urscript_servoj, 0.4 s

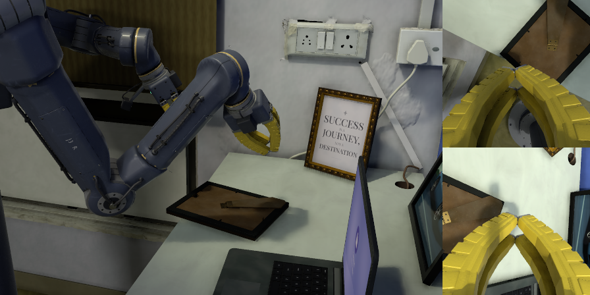R joints 23 -8 29 127 126 137 61, 560 -368 188, 63 -5 -78, 43 -81 40, 0. L joints 72 6 -91 112 77 -106 111, 496 -146 190, 42 -23 -88, -47 -88 1, 0. Camera -249 -1014 571, 66 66 -35, 71 -70 1
servoj([0.3931, -0.1440, 0.5054, 2.2195, 2.2063, 2.3988, 1.0712]) # right
rq_move(255) # right
servoj([1.2538, 0.0960, -1.5940, 1.9569, 1.3516, -1.8444, 1.9398]) # left
rq_move(255) # left

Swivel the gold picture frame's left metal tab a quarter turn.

servoj([0.3044, 0.0704, 0.2432, 2.1198, 2.0462, 2.8159, 0.9613]) # right
servoj([1.1116, 0.0410, -1.6885, 1.9513, 1.0117, -1.8171, 1.9939]) # left
